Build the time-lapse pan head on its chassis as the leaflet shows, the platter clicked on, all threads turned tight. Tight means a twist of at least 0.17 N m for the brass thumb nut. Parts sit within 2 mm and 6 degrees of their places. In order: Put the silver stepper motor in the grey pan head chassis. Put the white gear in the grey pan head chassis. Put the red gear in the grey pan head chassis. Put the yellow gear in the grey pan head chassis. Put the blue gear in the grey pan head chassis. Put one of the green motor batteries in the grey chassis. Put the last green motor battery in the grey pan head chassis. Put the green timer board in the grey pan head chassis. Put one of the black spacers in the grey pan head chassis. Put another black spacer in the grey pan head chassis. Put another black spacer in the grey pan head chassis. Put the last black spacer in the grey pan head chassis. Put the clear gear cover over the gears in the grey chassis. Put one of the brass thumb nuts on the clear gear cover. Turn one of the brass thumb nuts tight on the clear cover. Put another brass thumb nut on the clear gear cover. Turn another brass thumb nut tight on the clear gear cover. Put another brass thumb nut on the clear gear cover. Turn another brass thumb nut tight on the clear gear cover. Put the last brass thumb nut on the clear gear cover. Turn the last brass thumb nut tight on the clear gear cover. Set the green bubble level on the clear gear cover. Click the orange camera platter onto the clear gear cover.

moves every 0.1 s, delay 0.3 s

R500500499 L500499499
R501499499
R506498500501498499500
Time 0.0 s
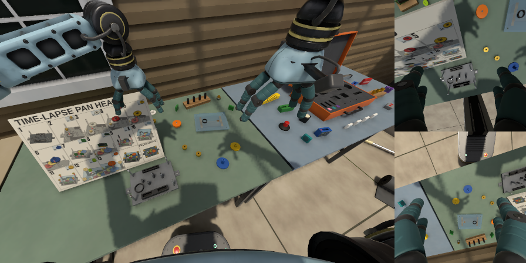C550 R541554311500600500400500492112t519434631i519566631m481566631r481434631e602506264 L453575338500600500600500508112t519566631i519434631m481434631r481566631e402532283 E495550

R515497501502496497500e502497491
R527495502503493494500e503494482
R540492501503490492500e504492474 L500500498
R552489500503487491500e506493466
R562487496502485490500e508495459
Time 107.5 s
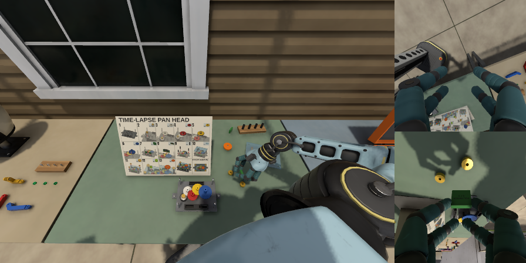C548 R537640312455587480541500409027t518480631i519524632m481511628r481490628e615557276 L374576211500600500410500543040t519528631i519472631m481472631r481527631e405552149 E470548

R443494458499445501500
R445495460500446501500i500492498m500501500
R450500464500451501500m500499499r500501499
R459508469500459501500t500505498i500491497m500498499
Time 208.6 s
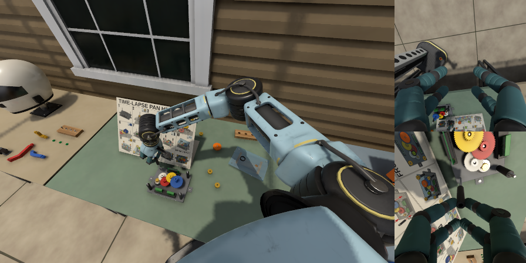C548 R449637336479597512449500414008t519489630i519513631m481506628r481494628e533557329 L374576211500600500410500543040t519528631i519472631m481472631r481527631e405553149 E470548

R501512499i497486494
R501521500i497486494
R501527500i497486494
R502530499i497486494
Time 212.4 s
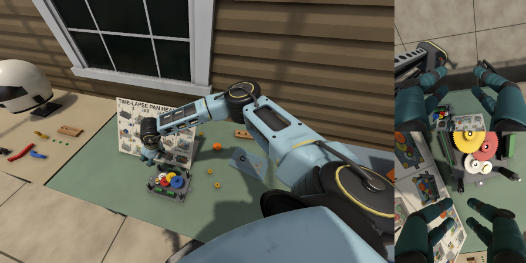C548 R449640335479597512449500414021t519481631i519519631m481518631r481482631e532559329 L374576211500600500410500543040t519528631i519472631m481472631r481527631e405553149 E470548

Rt500496501i500504501m500505501r500495501
Rt500477504i500523504m500524504r500476504
Rt500450498i500551497m500552497r500449498
Rt500440488i500566485m500565486r500434485
Rt499448479i500556478m500556478r500445479
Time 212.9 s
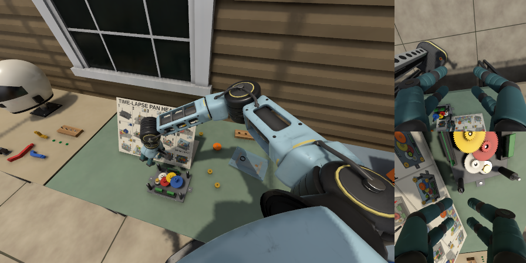C548 R449640336479597512449500414033t519475633i519524633m481524633r481477632e532559329 L374576211500600500410500543040t519528631i519472631m481472631r481527631e405553149 E470548

Rt499469481m500534480r500465480
Ri500515488r500484488
hold
hold
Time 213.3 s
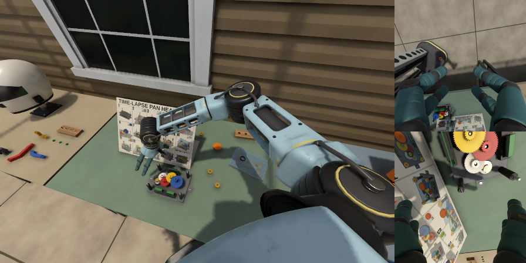C548 R449640336479597512449500414112t518411617i519589618m481589618r481412618e532559329 L374576211500600500410500543040t519528631i519472631m481472631r481527631e405553149 E470548

R501495499
R501489499e498491500
R503480499e502486502
R507473497 Le499499500
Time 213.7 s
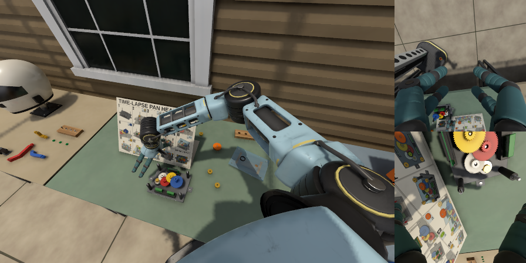C548 R449640335479597512449500414112t518409616i519594613m481594613r481406613e532559329 L374576211500600500410500543040t519528631i519472631m481472631r481527631e405553149 E470548

R516472493500500499500
R526474488499500498500t500505503i500493505m500493505r500507505
R540484481t500512508i500487509m500487509r500513509
R553495476498500497500r500513509
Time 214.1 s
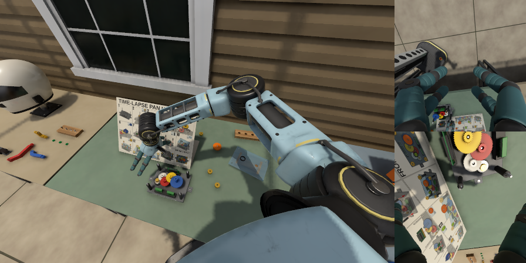C548 R451632335479597512449500414112t518409616i519594613m481594613r481406613e535554330 L374576211500600500410500543040t519528631i519472631m481472631r481527631e406553149 E470548

R562504471498501496500t500505503i500490506m500490506r500505503
R568510468497501496500t500502501i500498501m500498501r500504502
R570513466497501496500t500501500i500498500m500498500
R571514466497500496500t500502501i500499500m500499500r500503502
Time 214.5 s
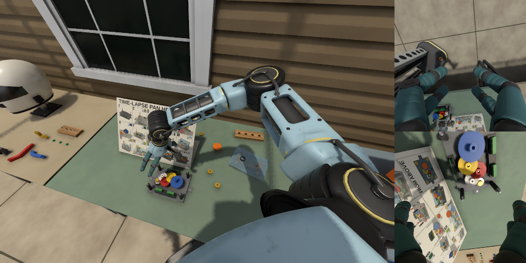C548 R466629327481598511449500414112t518420623i519582622m481582622r481418622e548550331 L374576211500600500410500543040t519528631i519472631m481472631r481527631e406553148 E470548

R571515466497500495500i500498501m500498501r500503502
R571515469497500495500i500498501m500498501
R571515477497501495500i500498501
R570515487497501496500
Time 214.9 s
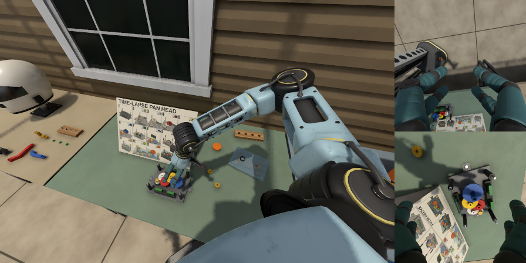C548 R489634316485599509448500415112t518421623i519580622m481580622r481420623e566552329 L374576211500600500410500543040t519528631i519472631m481472631r481527631e405553149 E470548

R569515502497500496500
R568515515498500496500
R568515527498500495500
R568515534498501495500
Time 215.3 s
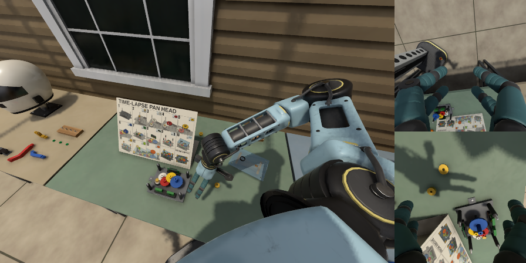C548 R511639312489599506448499415112t518422624i519579623m481579623r481421624e587555319 L374576211500600500410500543040t519528631i519472631m481472631r481527631e405553149 E470548

R568515538498501495500
R568515540498501496500
R568515540498501496500
R567514540498501496500
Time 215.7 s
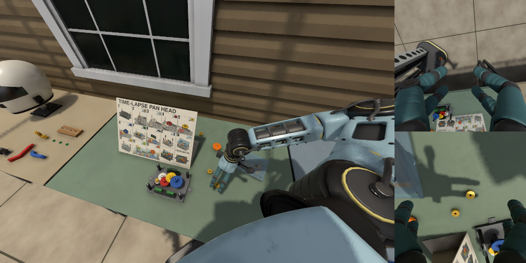C548 R533644322494600503447499415112t518422624i519579623m481579623r481422624e604557303 L374576211500600500410500543040t519528631i519472631m481472631r481527631e405553149 E470548

R560512536499500496500
R552510531499500496500
R539508523
R527506516
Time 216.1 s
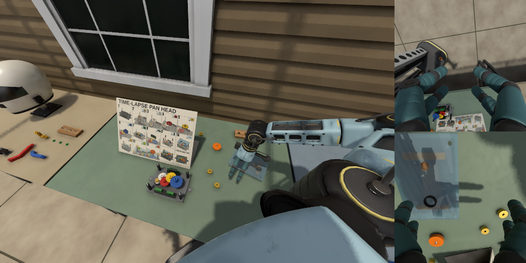C548 R555649335497600501447499415112t518422624i519579623m481579623r481422624e609556294 L374576211500600500410500543040t519528631i519472631m481472631r481527631e405553149 E470548

R516503509
hold
hold
hold
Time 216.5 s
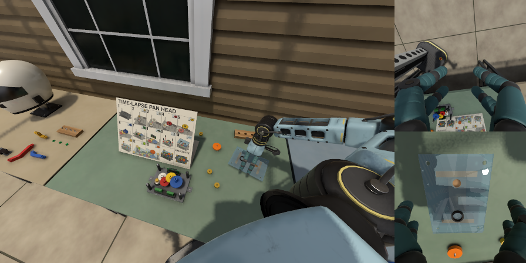C548 R565651341499600500447499415112t518422624i519579623m481579623r481422624e609556293 L374576211500600500410500543040t519528631i519472631m481472631r481527631e405553149 E470548

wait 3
R499500500
hold
R499500499
R500500499
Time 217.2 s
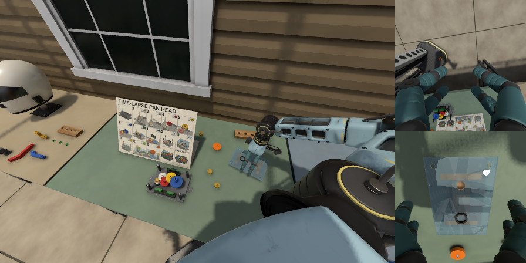C548 R566651342500600500447500415112t518422624i519579623m481579623r481422624e610556293 L374576211500600500410500543040t519528631i519472631m481472631r481527631e405553149 E470548

hold
hold
R500507499
R500515499
R500524500
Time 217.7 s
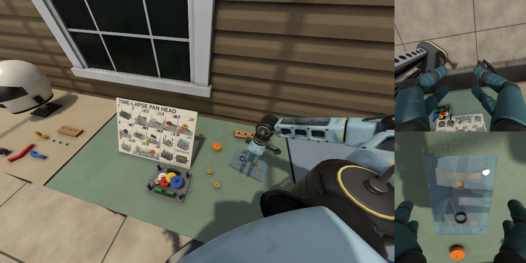C548 R566651342500600500447500415112t518422624i519579623m481579623r481422624e609556293 L374576211500600500410500543040t519528631i519472631m481472631r481527631e405553149 E470548

R500529500
R501526499
R500518499
R500510499
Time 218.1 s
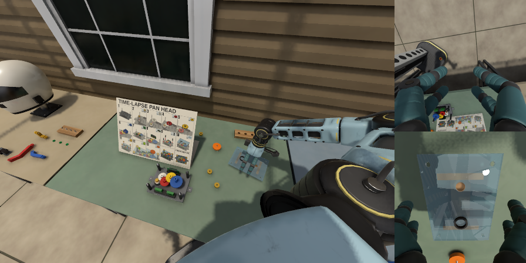C548 R566659342500600500447500415112t518422624i519579623m481579623r481422624e607557297 L374576211500600500410500543040t519528631i519472631m481472631r481527631e405553149 E470548

hold
hold
Rt500506504i500495504m500495504r500507505
Rt500512507i500489507m500489507r500513507
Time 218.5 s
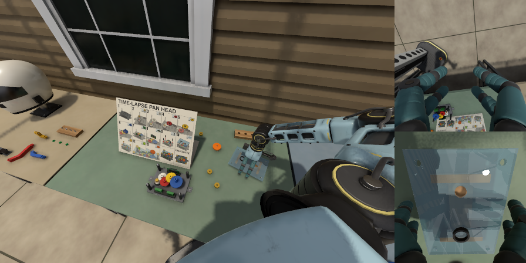C548 R566663342500600500447500415112t518422624i519579623m481579623r481422624e605557300 L374576211500600500410500543040t519528631i519472631m481472631r481527631e405553149 E470548

Rt500512507i500489507m500489507r500513507
Rt500501501i500497502m500498502r500503502
R501500499t500501500i500495502m500495502r500505502
Rt500505502i500490504m500489504r500510504
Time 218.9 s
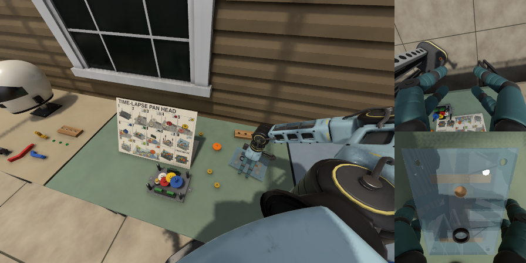C548 R566663342500600500447500415112t518428628i519574627m481574627r481428628e605557300 L374576211500600500410500543040t519528631i519472631m481472631r481527631e405553149 E470548

Rt500509503i500486505m500485505r500515505
hold
hold
Ri500487505r500514505
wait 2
R500496499
R500490499
R495482497
R489477494500499500500
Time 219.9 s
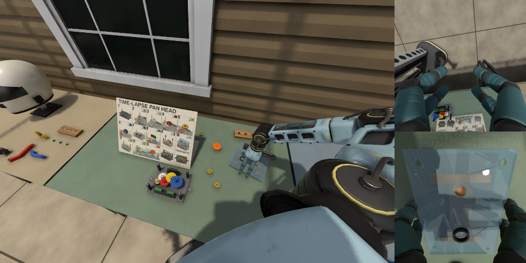C548 R566662341500600500447500415112t518429628i519573627m481573627r481429628e606557300 L374576211500600500410500543040t519528631i519472631m481472631r481527631e405553149 E470548

R480475487500498500500
R471476482500497500500
R461481476500497500500
R454486472500496500500
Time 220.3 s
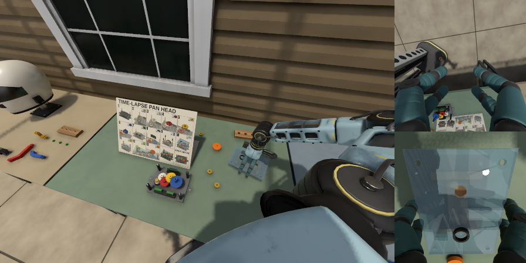C548 R562656340500600500448500415112t518429628i519573627m481573627r481429628e607556297 L374576211500600500410500543040t519528631i519472631m481472631r481527631e405553149 E470548

R449490469499495500500
R447491468499495500500
R446492468499495500500
R446492468500495500500
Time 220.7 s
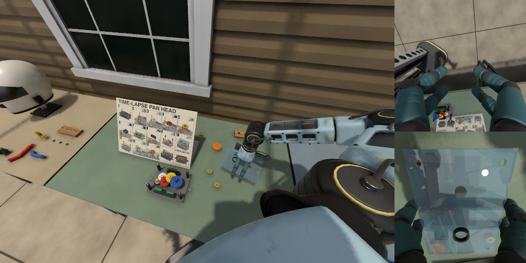C548 R548651331500600501451501413112t518429628i519573627m481573627r481429628e606557300 L374576211500600500410500543040t519528631i519472631m481472631r481527631e405553149 E470548

R446492470500495501500
R445492473500495501500
R444492479500495501500e451504538
R442492484499495501500
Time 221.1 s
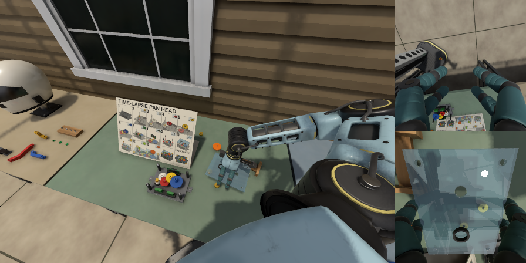C548 R528648320501600500457501410112t518429628i519573627m481573627r481429628e597558311 L374576211500600500410500543040t519528631i519472631m481472631r481527631e405553149 E470548

R440492491500495500500
R439492496500495501500
R438492499500495501500
R438492500500495501500
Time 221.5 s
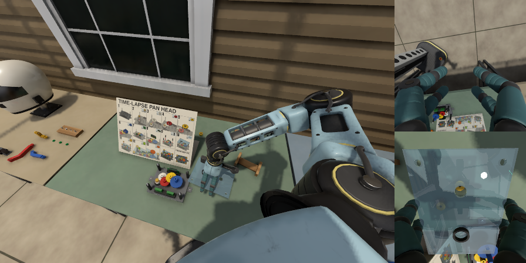C548 R511646315501600500461501408112t518429628i519573627m481573627r481429628e580560323 L374576211500600500410500543040t519528631i519472631m481472631r481527631e405553149 E470548

R438492501500495501500
R439492501500496501500e441502507
R443495501500496501500e445501503
R448499501500496501500
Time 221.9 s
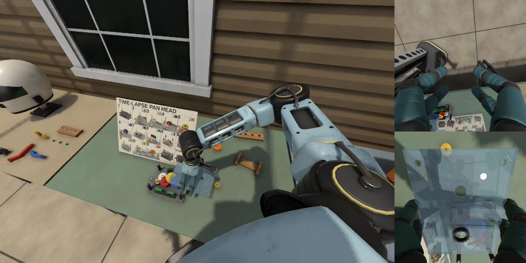C548 R487643316501600500467501405112t518429628i519573627m481573627r481429628e559562330 L374576211500600500410500543040t519528631i519472631m481472631r481527631e405553149 E470548

R458504501
R469508501500497502500
R482510501
R492509501
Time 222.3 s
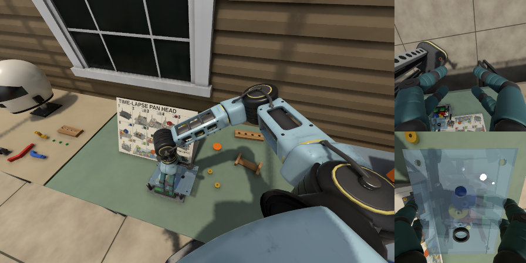C548 R471643316501600500471500404112t518429628i519573627m481573627r481429628e542563330 L374576211500600500410500543040t519528631i519472631m481472631r481527631e406553149 E470548

R499506501
R501503500
hold
hold
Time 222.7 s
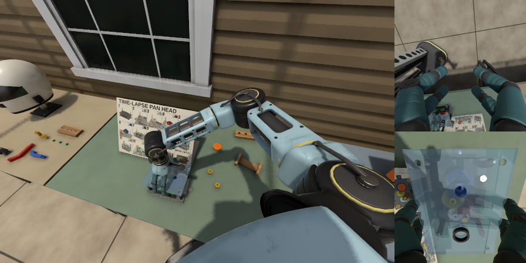C548 R466646316500600500473500404112t518429628i519573627m481573627r481429628e537565329 L374576211500600500410500543040t519528631i519472631m481472631r481527631e406553148 E470548

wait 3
R502499500
R503499501
hold
R502499500
hold
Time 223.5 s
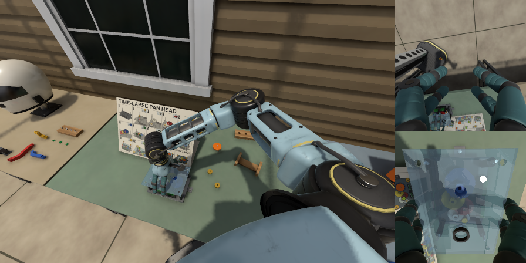C548 R466646316500600500473500404112t518429628i519573627m481573627r481429628e538565329 L374576211500600500410500543040t519528631i519472631m481472631r481527631e406553148 E470548

hold
R501500500
R501501500
R502502500500500499500
R502502500
hold
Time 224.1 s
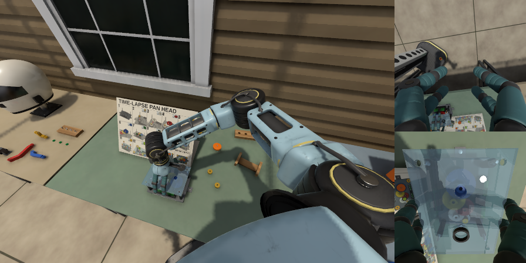C548 R467647316500600500473500404112t518429628i519573627m481573627r481429628e538565329 L374576211500600500410500543040t519528631i519472631m481472631r481527631e406553149 E470548

R501501500
R501500499
hold
hold
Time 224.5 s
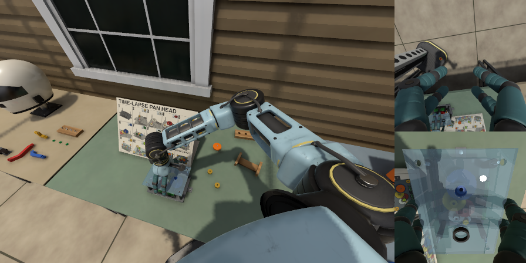C548 R467647317501600500473500404112t518429628i519573627m481573627r481429628e537566329 L374576211500600500410500543040t519528631i519472631m481472631r481527631e406553149 E470548

hold
R501499500499500501500
R501500500
R501501500
R502503499
R502503499
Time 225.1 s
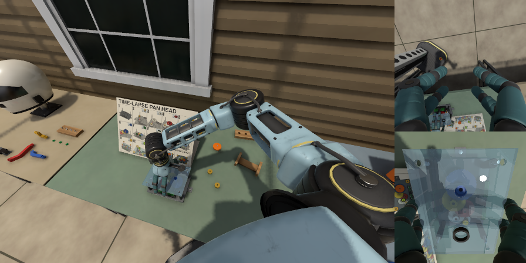C548 R467647316500600499473499404112t518429628i519573627m481573627r481429628e537566329 L374576211500600500410500543040t519528631i519472631m481472631r481527631e406553149 E470548

R502503499
R501502500
hold
hold
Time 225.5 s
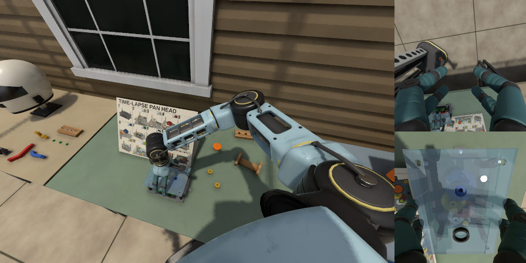C548 R467649316500600499473499404112t518429628i519573627m481573627r481429628e537566329 L374576211500600500410500543040t519528631i519472631m481472631r481527631e406553148 E470548

hold
R501500499
R502501499
R502502499
R502502500
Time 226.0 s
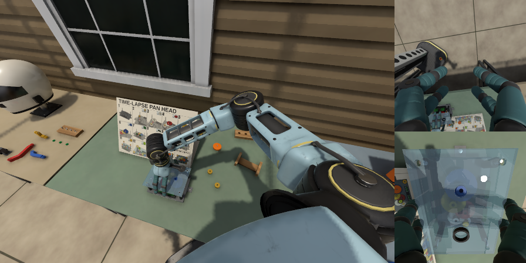C548 R467649317500600499473499404112t518429628i519573627m481573627r481429628e537567329 L374576211500600500410500543040t519528631i519472631m481472631r481527631e406553148 E470548

R501502500
hold
hold
hold
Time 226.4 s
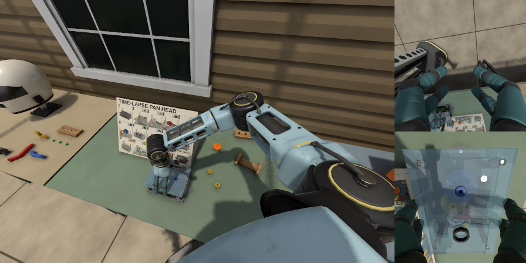C548 R467650316500600499473499404112t518429628i519573627m481573627r481429628e537567329 L374576211500600500410500543040t519528631i519472631m481472631r481527631e406553149 E470548

R501500500
R501502500
R501504500
R501506499
R501505499
R501504499
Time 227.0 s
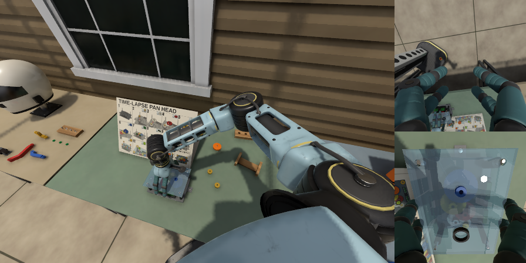C548 R467651317500600499473499404112t518429628i519573627m481573627r481429628e537568329 L374576211500600500410500543040t519528631i519472631m481472631r481527631e406553149 E470548

hold
hold
R501500500
hold
